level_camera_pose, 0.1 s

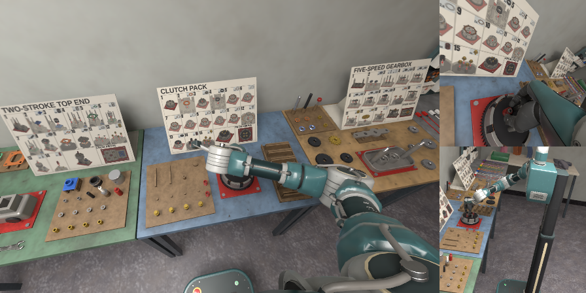R 48 633 395, 3 100 6, 54 -6 84, 9, tips 15 29 125, 15 62 126, 6 44 68, -10 41 60, -21 40 55. Base. Head -11 53. Camera 1528, 0 80 60, 100 0 0
R512658349503600506554494584009t500500500i500500500m500500500r500500500l500500500 B500500500 E500500

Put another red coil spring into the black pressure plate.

R508655347502600505534494594015t500496499i499506499m500499504r500500501l500500503
